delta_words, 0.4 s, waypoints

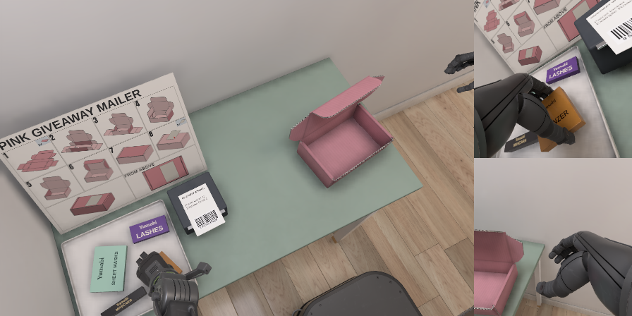R 529 736 544, -60 79 -13, -32 -8 94, 43, tips 13 11 105, 18 66 106, 3 67 106, -10 67 102, -23 68 92. L -180 906 121, 0 100 0, 73 0 -69, 66, tips 14 1 105, 18 -80 107, 3 -77 106, -11 -77 102, -24 -78 91. Base. Camera 1738, 0 91 41, 100 0 0

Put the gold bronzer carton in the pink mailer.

R right 1 open 1t500500500m500500500r500500500l500500500 L up 76 tipaway 0 close 15t497482501i500504501m501511499r500505500 B501500500
